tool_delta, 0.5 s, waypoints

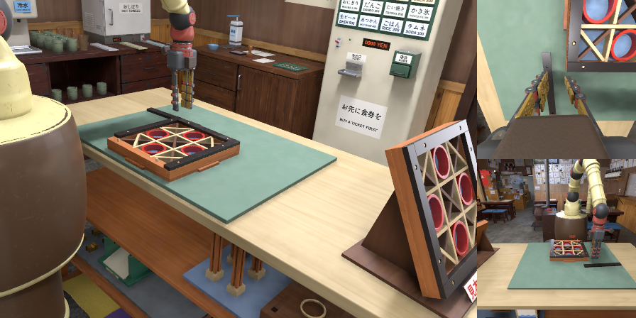R -160 416 1309, 1 100 -1, -61 0 -79, 38. Base. Camera 507, 4 42 91, 100 -8 0

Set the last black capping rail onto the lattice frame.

R430478527501499497500 B500500500
